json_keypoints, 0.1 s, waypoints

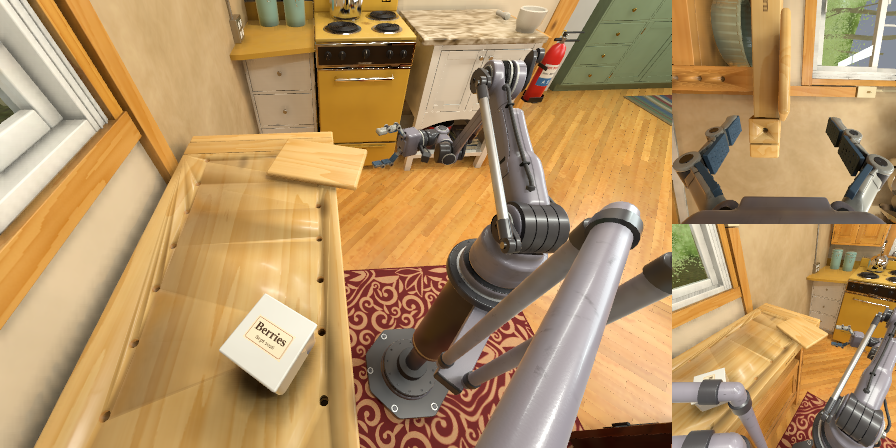R 434 -194 9, 48 88 0, 0 0 100, 106. Camera 51 422 497, 43 -48 -76, -75 -66 0
{"arm": {"points": [377.1, -299.5, 8.3, 434.4, -193.9, -54.3, 434.0, -194.1, 71.7]}}

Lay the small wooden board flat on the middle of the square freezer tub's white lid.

{"arm": {"points": [381.3, -289.2, 8.6, 438.6, -183.7, -34.2, 438.2, -183.6, 51.7]}}
